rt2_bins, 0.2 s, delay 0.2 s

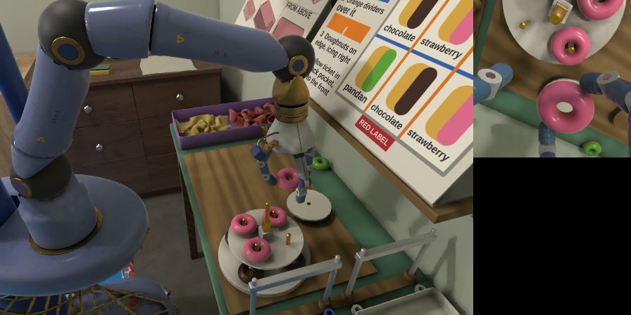R 572 32 187, 9 -4 -100, -35 93 -7, 67, tips 0 -48 146, 29 21 147, -39 16 148. Base. Camera 515 -483 619, -8 80 -59, 99 10 0

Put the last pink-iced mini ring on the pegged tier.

0 133 118 129 123 126 157 161 128 128 128 128 128 128 128 128 128 128 128 128
